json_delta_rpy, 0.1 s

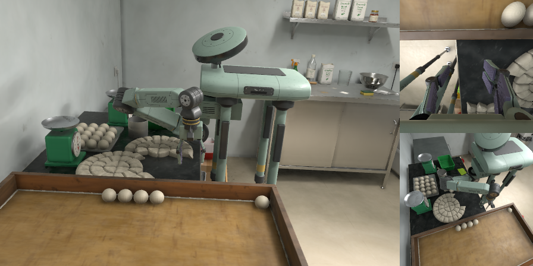R 233 326 144, -5 -6 -100, 100 -1 -5, 72. Base. Camera 216 1521 717, -1 -93 -36, -100 -1 6

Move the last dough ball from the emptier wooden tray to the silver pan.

{"arm": {"position": {"x": -24.9, "y": 11.5, "z": 0.5}, "rotation": {"roll": 0.1, "pitch": 0.6, "yaw": 5.8}}}
